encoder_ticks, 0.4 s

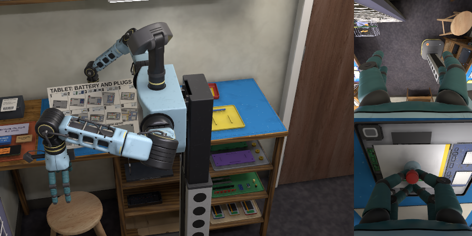R joints -3 97 -39 82 -74 50 -16, 315 -605 882, 0 0 -100, -100 0 0, 4, tips 19 -11 130, 19 10 130, -19 4 131, -19 -6 131. L joints -1 121 20 96 123 -103 106, 387 408 1290, 0 0 -100, 0 -100 0, 112, tips 19 66 131, 19 -66 131, -19 -66 131, -19 66 131. Torso joints 789. Base. Camera 207 1409 2227, -13 -80 -59, -99 16 1
2016,3152,1601,2980,1205,2616,1861,4,19,-11,130,19,10,130,-19,4,131,-19,-6,131,2041,3419,2279,3142,3453,871,3254,112,19,66,131,19,-66,131,-19,-66,131,-19,66,131,789,0,0,2048

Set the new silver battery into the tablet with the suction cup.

2015,3139,1605,2972,1195,2618,1861,0,19,11,119,19,-24,105,-19,-32,102,-19,30,103,2040,3420,2279,3142,3453,872,3254,112,19,66,131,19,-66,131,-19,-66,131,-19,66,131,789,0,0,2048
